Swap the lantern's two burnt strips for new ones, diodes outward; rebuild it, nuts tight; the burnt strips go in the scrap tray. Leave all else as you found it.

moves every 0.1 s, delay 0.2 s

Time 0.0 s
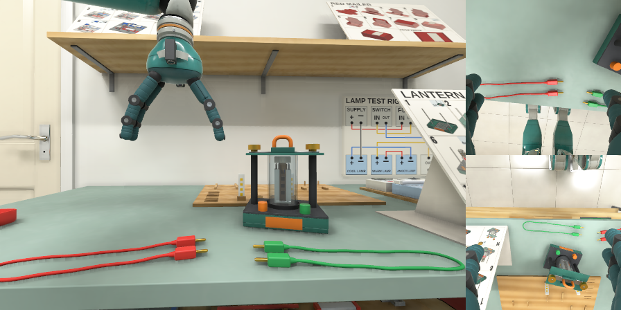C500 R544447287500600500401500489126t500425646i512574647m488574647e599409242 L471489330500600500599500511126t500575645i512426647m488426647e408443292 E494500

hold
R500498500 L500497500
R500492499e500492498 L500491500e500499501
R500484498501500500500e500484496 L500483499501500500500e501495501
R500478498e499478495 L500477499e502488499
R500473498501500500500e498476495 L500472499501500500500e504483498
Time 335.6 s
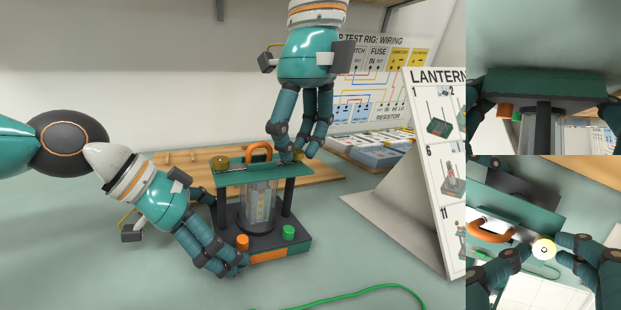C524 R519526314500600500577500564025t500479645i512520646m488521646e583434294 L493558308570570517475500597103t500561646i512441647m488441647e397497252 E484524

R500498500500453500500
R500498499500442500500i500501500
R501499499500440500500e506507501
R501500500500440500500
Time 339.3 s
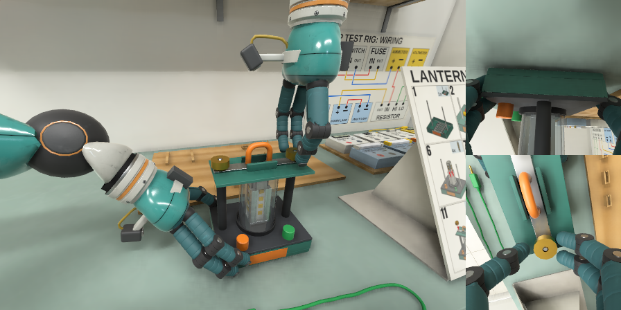C524 R519525314500600500474500596028t500477645i512522646m488522646e586439295 L493558308570570517475500597103t500562646i512441647m488441647e397497252 E484524

R500502500500464500500t500504500i500496500m500496500e501503501
R500500500500487500500t500504500m500501500
Rt500501500i500501500m500501500
Rt500504498i500497499m500497499
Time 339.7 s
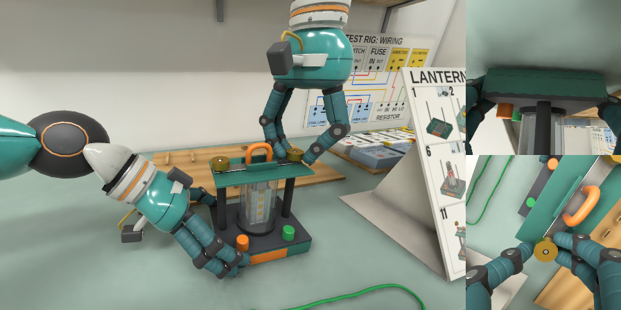C524 R519526314500600500422500562020t500481645i512519646m488519646e587441295 L493558308570570517475500597103t500562646i512441647m488441647e397497251 E484524

R500500500500504500500t500508497i500493498m500492498
R500500500500525500500t500506498i500494499m500494499
R500500500500548500500t500506497i500494498m500494498
R500500500500558500500t500507497m500494498e496493499
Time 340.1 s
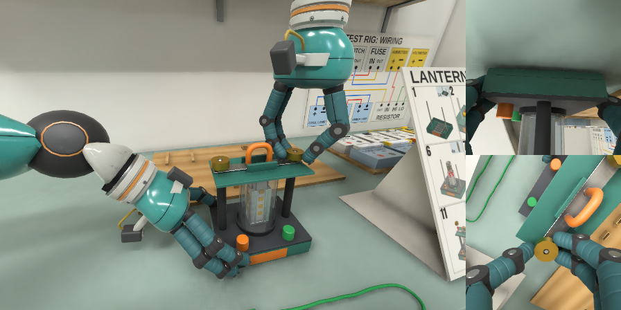C524 R519526314500600500422500562018t500483645i512518646m488518646e587440295 L493558308570570517476500597103t500562646i512441647m488441647e397497252 E484524

R500500500500560500500t500508497i500494498m500493498
R500500500500561500500t500509497i500494498m500493498e495491498
R500500500500561500500t500510496i500493497m500492497
R500500500499561500500t500511496i500492497
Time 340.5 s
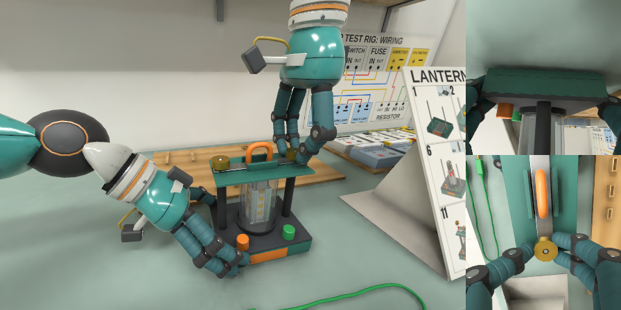C524 R519526314500600500489500599017t500483645i512517646m488518646e585438295 L493558308570570517475500597103t500562646i512441647m488441647e397497252 E484524

R501500500499557500500t500508497i500494498m500494498e495492498
R501499500500535500500t500503499i500498500m500498500
R501499499500513500500t500499500i500501500m500501500
Rt500498500i500503500m500503500
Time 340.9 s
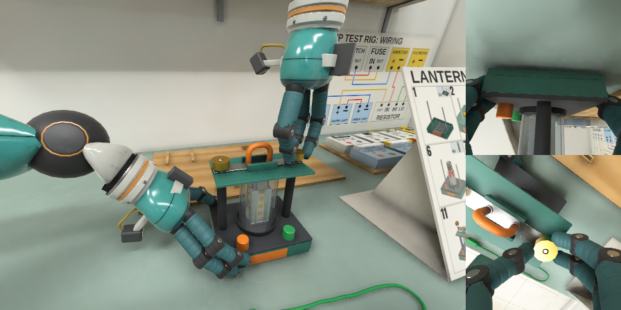C524 R518526314500600500570500572017t500483645i512517646m488517646e583435294 L493558308570570517476500597103t500561646i512441647m488441647e397497251 E484524

Rt500497500i500504500m500504500
Rm500503500
hold
Rt500498500m500501500
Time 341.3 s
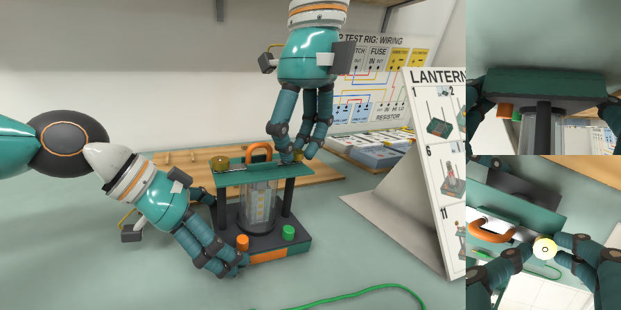C524 R519526314500600500578500563023t500480645i512520646m488520646e583434294 L493558308570570517475500597103t500562646i512441647m488441647e397497252 E484524

R500500501500495500500t500498500i500501500m500501500
R500500500500475500500
R501499500500453500500
R501498499500442500500t500499500e505506501
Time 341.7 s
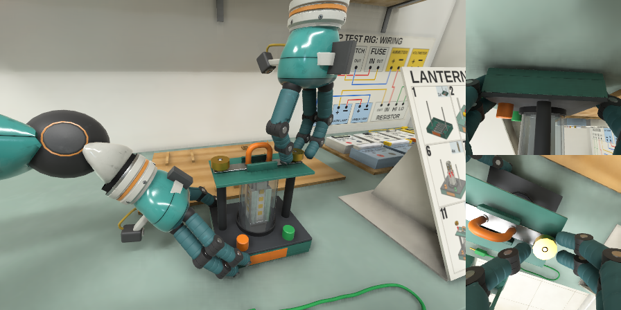C524 R519526314500600500573500569027t500478645i512522646m488522646e583434294 L493558308570570517476500597103t500562646i512441647m488441647e397497252 E484524

R501498500501439500500
R501500500501439500500
R501501500500439500500t500503500i500497500m500496500e503507502
R500502500500440500500t500504500i500496500
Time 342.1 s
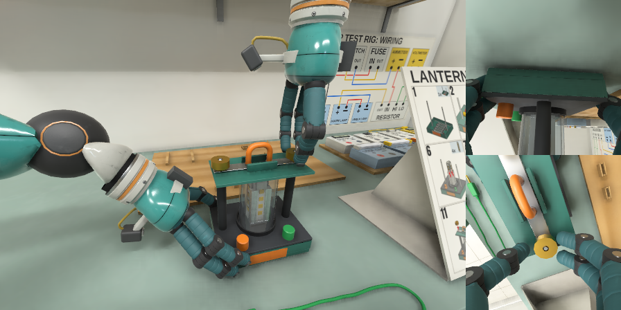C524 R519525314500600501496499600028t500477645i512522646m488522646e585437294 L493558308570570517476500597103t500562646i512441647m488441647e397497252 E484524

R500502500500444500500t500504500m500496500
R500501500500465500500t500504500i500496500m500501500
R500500500500487500500t500504500i500496500m500501500
R500500500t500501500i500499500m500499500
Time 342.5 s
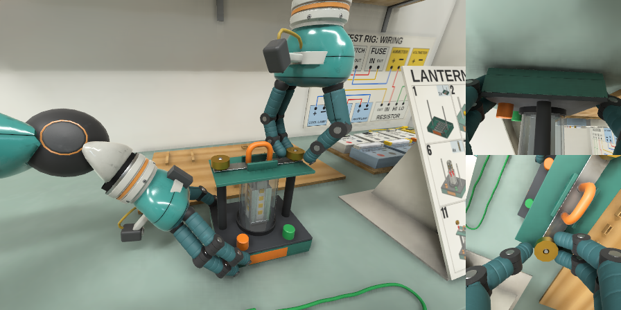C524 R519526314499600500424500564021t500480645i512519646m488519646e587440295 L493558308570570517476500597103t500562646i512441647m488441647e397496252 E484524

Rt500503499i500497499m500495499
R500500500500505500500t500504498
R500500500500525500500i500496498m500495499e496494499
R500500499500547500500t500505498i500495499
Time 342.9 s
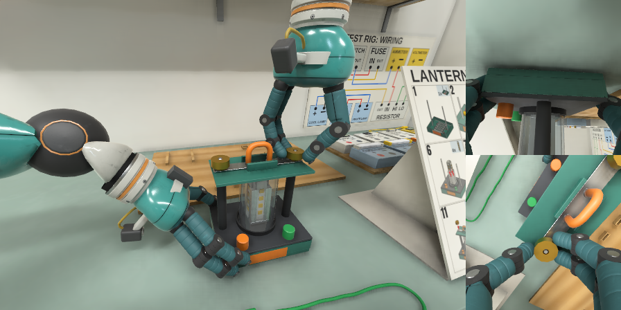C524 R519526314499600500421499561019t500482645i512518647m488518646e587441295 L493558308570570517476500597103t500562646i512441647m488441647e397496252 E484524

R500500500500558500500t500506498i500494498m500494498
R500500500499560500500t500507497e495493498
R500500500499560500500t500508497i500493498m500493498
R500500500500561500500t500509496i500492497
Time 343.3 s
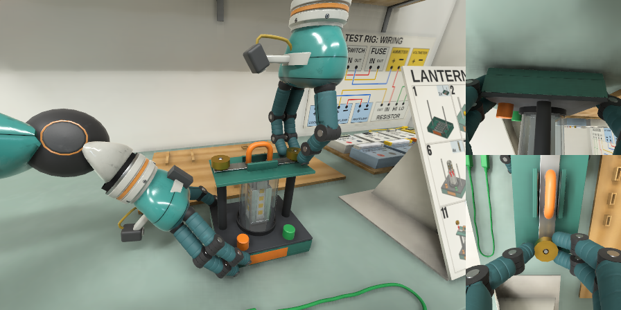C524 R519526314499600500477500597017t500483645i512517646m488517646e586439295 L493558308570570517476500597103t500562646i512441647m488441647e397497252 E484524

R501500500500561500500t500510496m500492497e495491498
R501500500500556500500t500507497i500494498m500495498
R501500499500536500500t500502499i500498499m500498499
Rt500499500i500501500m500501500
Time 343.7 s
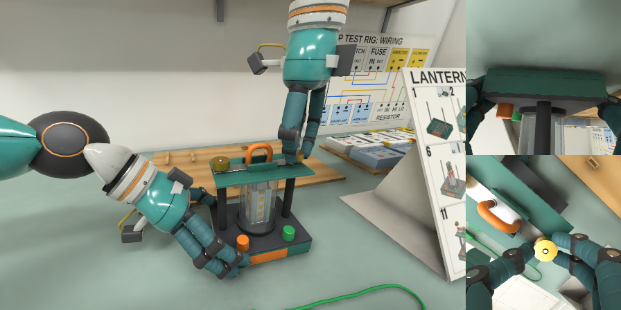C524 R519526314499600500562500579016t500483644i512517646m488516646e584436294 L493558308570570517476500597103t500561646i512441647m488441647e397497251 E484524

R501500499499502500500t500498500i500503500m500503500
Rt500497500i500504500m500504500
hold
hold
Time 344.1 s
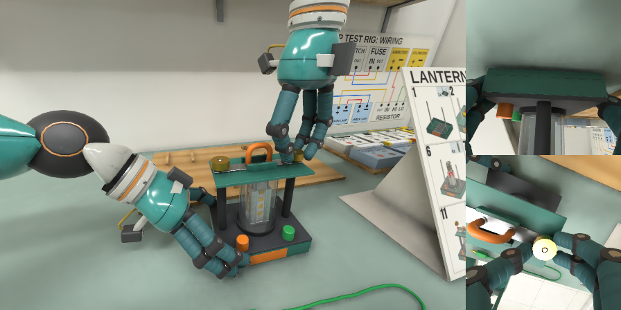C524 R519526314499600500577501563021t500481645i512519646m488518646e583435294 L493558308570570517475500597103t500561646i512441647m488441647e397497251 E484524

Rt500498500m500502500
R500499500500496500500t500498501m500502501
R500499500500475500500i500501501
R500498499501453500500e503504501
R501498500501442500500t500499500i500501500
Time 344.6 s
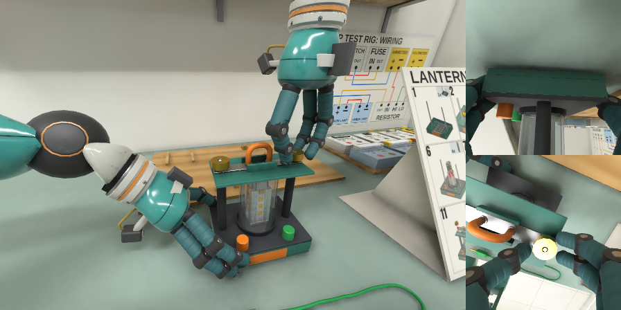C524 R519526314499600500576501565026t500478645i512521646m488521646e583435294 L493558308570570517476500597103t500562646i512441647m488441647e397497251 E484524

R501498500500439500500
R501500500500440499500e503506501
R500501500500440500500t500504500i500496500m500495500
R500502500500440500500t500505500
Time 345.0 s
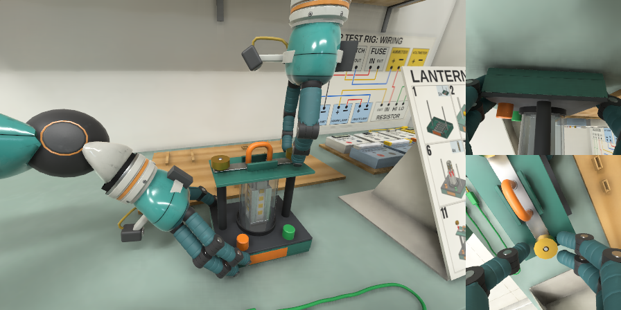C524 R519525314500600500508500600029t500477645i512522647m488522647e586438295 L493558308570570517476500597103t500562646i512441647m488441647e397497252 E484524

R501504500500444500500i500495500m500494500e503507502
R501502500500465500500t500505500i500495500m500495500
R500500500500487500500t500501500i500499500m500498500
Rt500504499i500497499m500496499
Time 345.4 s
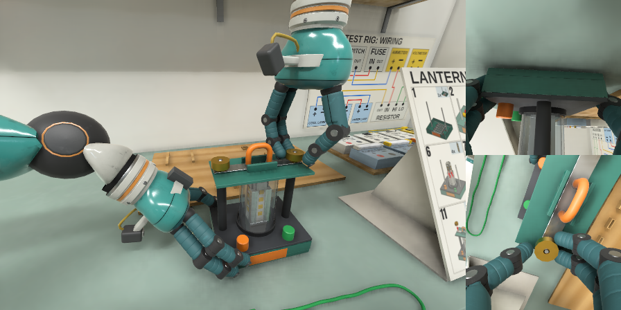C524 R519526314500600500428500570021t500481645i512519647m488519647e587441295 L493558308570570517476500597103t500562646i512441647m488441647e397497251 E484524

Rt500502500i500497500m500498500
R500500499500504500500t500505498i500496499m500495498
R500500499500525500500t500511496i500492498m500490497
R499501499500547500500t500513495i500490497m500488496e496494499
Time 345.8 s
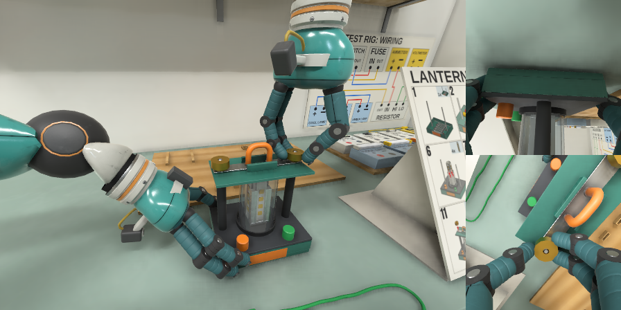C524 R519526314500600500421500561016t500483645i512517646m488516647e587441295 L493558308570570517476500597103t500562646i512441647m488441647e397497251 E484524

R499500499500558500500t500511496i500492497m500489496
R499500500500561500500t500509497m500491497
R500500500499561500500i500494498e495493499
R500500500500560500500t500507498m500493498
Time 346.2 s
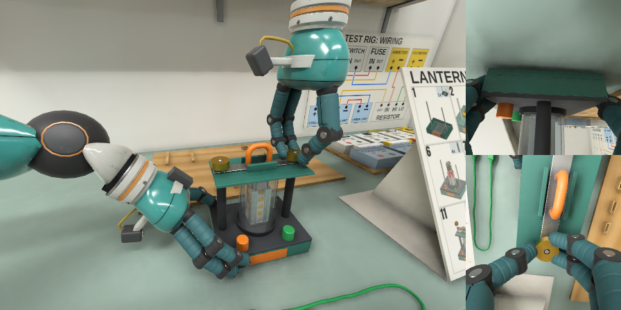C524 R519526314500600500467500594011t500486644i512514646m488514646e586439295 L493559308570570517476500597103t500562646i512441647m488441647e397497251 E484524

R500500500500560500500t500506498i500496499
R501501500500557500500t500505498i500497499m500495498e495492498
R501501500500536500500t500503498i500498499m500496498
R502501499500513500500t500503499m500497499
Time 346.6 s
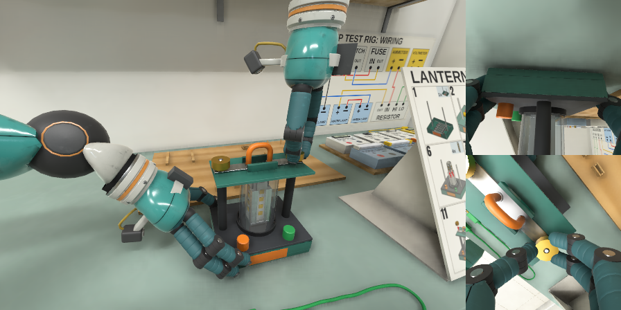C524 R519526314500600500553500585011t500486645i512514646m488514647e584436294 L493558308570570517476500597103t500562646i512441647m488441647e397497252 E484524

R502501499t500503499i500498499m500497499
Rt500507498i500496499m500495499
Rt500507498
Rt500502499i500498499m500498499
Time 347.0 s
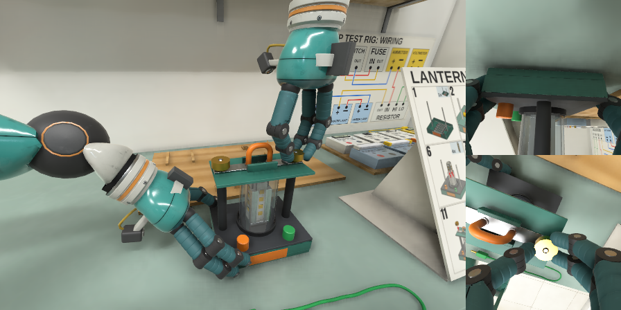C524 R518526314499600501577500563015t500484645i512516646m488515647e583435294 L493558308570570517476500597103t500562646i512441647m488441647e397497251 E484524

Rt500499500i500500499m500501500
Rt500498500i500502500m500502500
Rt500497500i500503500m500503500
Rt500496500i500504500m500504500
Rt500496500i500504500m500506500
Rt500496500m500504500
